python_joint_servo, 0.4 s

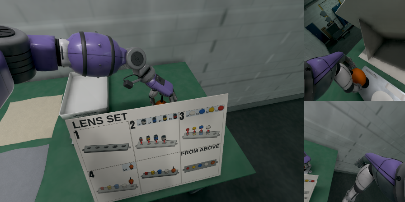R joints 21 128 31 114 114 -69 41, 411 -258 494, 0 0 -100, 100 0 0, 96, tips 15 -12 123, 21 106 124, 4 106 125, -13 107 122. L joints 105 36 -107 88 116 -42 -51, 492 50 97, 0 0 -100, -6 100 0, 45, tips 15 -17 124, 24 -77 125, 6 -75 125, -10 -44 55. Torso joints 475. Base. Head 12 50. Camera 140 16 540, 63 13 -77, 21 -98 0
right.servo_j([0.370, 2.232, 0.545, 1.981, 1.991, -1.204, 0.707])
right.gripper.move(0.096)
right.move_thumb(0.015, -0.012, 0.123)
right.move_index(0.021, 0.106, 0.124)
right.move_middle(0.004, 0.106, 0.125)
right.move_ring(-0.013, 0.107, 0.122)
left.servo_j([1.840, 0.629, -1.865, 1.533, 2.033, -0.735, -0.895])
left.gripper.move(0.045)
left.move_thumb(0.015, -0.017, 0.124)
left.move_index(0.024, -0.077, 0.125)
left.move_middle(0.006, -0.075, 0.125)
left.move_ring(-0.010, -0.044, 0.055)
torso.move(0.475)
base.move(0.000, 0.000, 0.000)
head.move(0.209, 0.874)

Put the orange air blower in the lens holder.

left.servo_j([1.827, 0.625, -1.863, 1.524, 2.031, -0.731, -0.902])
left.gripper.move(0.030)
left.move_thumb(0.016, -0.031, 0.122)
left.move_index(0.023, -0.068, 0.124)
left.move_middle(0.006, -0.069, 0.123)
